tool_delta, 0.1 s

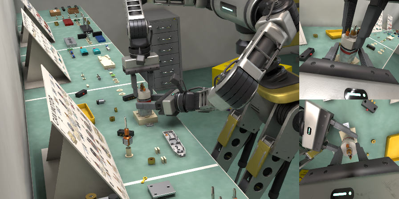R -63 543 1435, 0 100 0, -96 0 -28, 39. L -60 578 1435, -89 11 44, 44 0 90, 60. Base. Camera 642, -3 37 93, 100 8 0

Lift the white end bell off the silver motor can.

R500500502500500500490 L504500499500506499500
